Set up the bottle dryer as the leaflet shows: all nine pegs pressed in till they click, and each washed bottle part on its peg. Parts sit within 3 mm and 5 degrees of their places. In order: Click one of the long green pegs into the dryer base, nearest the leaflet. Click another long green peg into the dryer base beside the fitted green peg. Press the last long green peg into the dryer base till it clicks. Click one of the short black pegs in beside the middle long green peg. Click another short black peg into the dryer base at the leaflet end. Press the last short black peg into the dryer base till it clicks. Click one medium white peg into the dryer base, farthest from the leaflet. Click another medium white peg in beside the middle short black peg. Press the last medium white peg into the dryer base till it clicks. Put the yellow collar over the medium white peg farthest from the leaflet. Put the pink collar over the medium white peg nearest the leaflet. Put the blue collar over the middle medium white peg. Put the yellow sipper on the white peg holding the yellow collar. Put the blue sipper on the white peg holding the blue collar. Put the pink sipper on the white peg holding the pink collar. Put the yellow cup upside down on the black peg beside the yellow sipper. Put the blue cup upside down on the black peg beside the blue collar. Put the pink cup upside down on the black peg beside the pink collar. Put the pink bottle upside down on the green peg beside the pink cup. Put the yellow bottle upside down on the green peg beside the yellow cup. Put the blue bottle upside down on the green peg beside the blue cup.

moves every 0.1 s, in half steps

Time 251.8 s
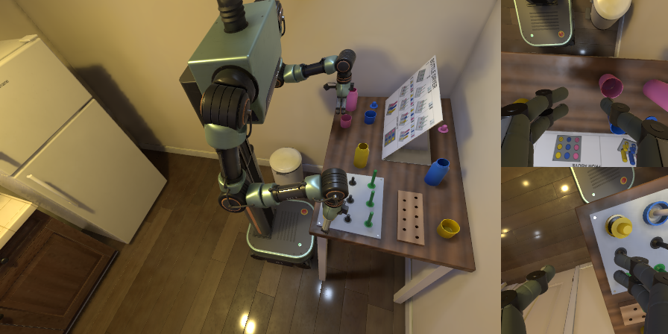C551 R525712343498600500558501582072t500455646i512544646m488544646e450669355 L566708479498600499536502593039t500528645i512472647m488472647e493666512

B515506443
B514505449
B512505455
B509504463
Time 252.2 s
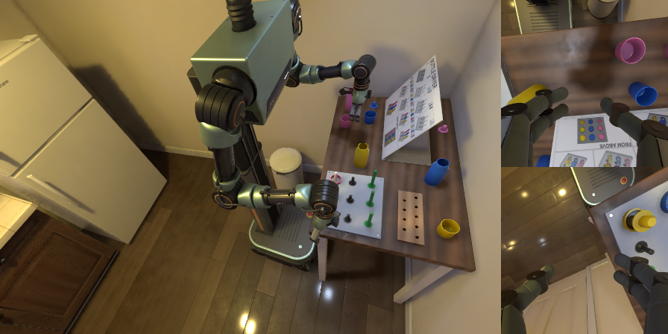C551 R518712336498600500568501573072t500455646i512544646m488544646e444669359 L577708465498600500548501588039t500528645i512472647m488472647e512666507

B507503471
B505502479
B504502487
hold
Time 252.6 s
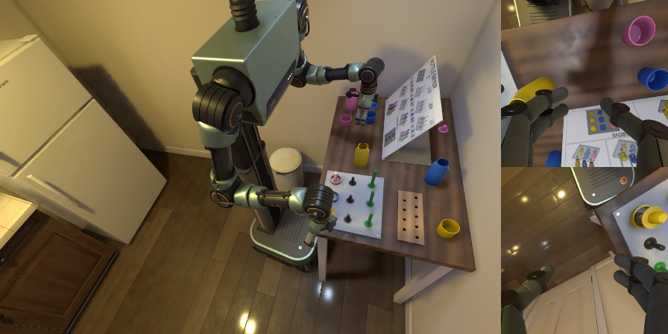C551 R514712332498600500573501568072t500455646i512544646m488544646e442669361 L582708457498600500554501584039t500528645i512472647m488472647e520666504

hold
hold
hold
L499498502
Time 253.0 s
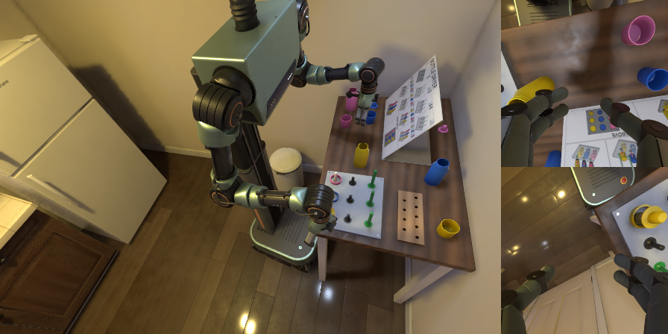C551 R514712333498600500573501568072t500455646i512544646m488544646e443669361 L582708458498600500554502584039t500528645i512472647m488472647e520666504

L502498510500498500500
L508500520500496500500
L517502533500494500500
L526502543500492500500
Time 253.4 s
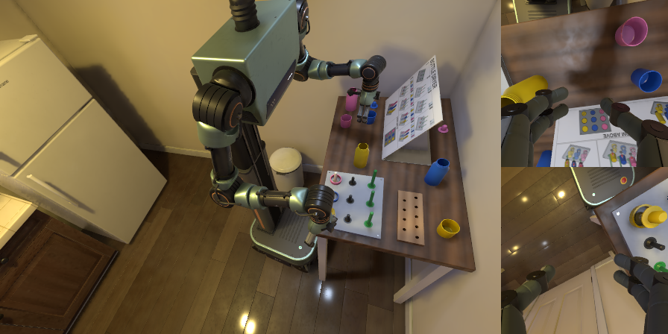C551 R514712332498600500573501568072t500455646i512544646m488544646e443669361 L585708463498600500551501586039t500528645i512472647m488472647e524663510

L531500555500488500500
L534502563500486500500
L536502568498488499500
L538502572499488497500
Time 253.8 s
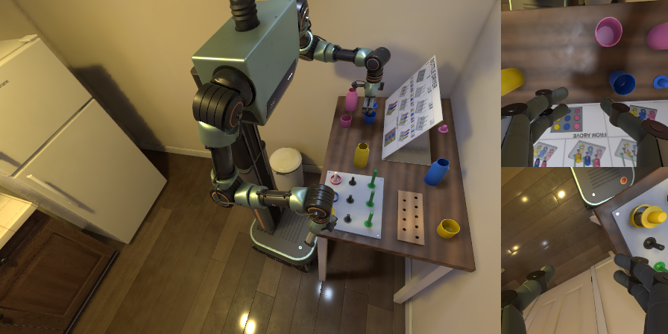C551 R514712333498600500573501568072t500455646i512544646m488544646e443669361 L592709475498600499544502590039t500528645i512472647m488472647e533650527

L538502572501486498500
L537502571500486500500
L536502568500488500500
L536506568501490498500
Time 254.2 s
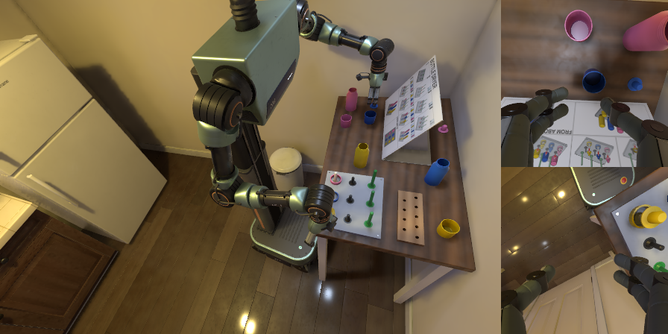C551 R514712333498600500573501568072t500455646i512544646m488544646e443669361 L602710492498600499534501594039t500528645i512472647m488472647e540635538

L538508569501494498500
L536510568
L536514568
L536518568
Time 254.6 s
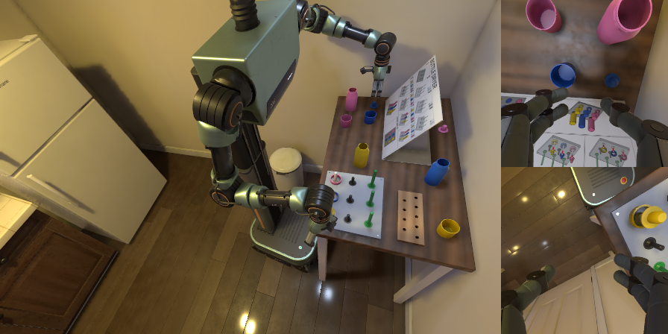C551 R514712333498600500573501568072t500455646i512544646m488544646e443669361 L611713507498600499532501595039t500528645i512472647m488472647e543628540

L535520566
L532524562
L527538551
L518556536
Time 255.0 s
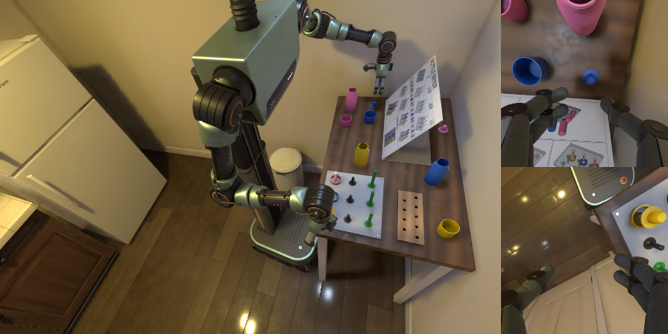C551 R514712333498600500573501568072t500455646i512544646m488544646e443669361 L617720519498600499532501595039t500528645i512472647m488472647e545633537

L507558517
L499552506
L497538501
L496526500
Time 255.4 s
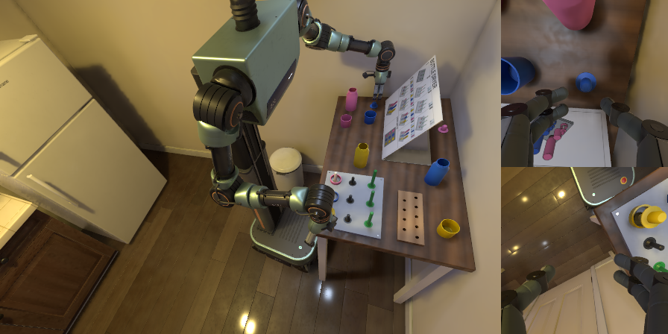C551 R514712333498600500573501568072t500455646i512544646m488544646e443669361 L619732521498600499532501595039t500528645i512472647m488472647e545642529

L496512500
hold
L498498499
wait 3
L498496499
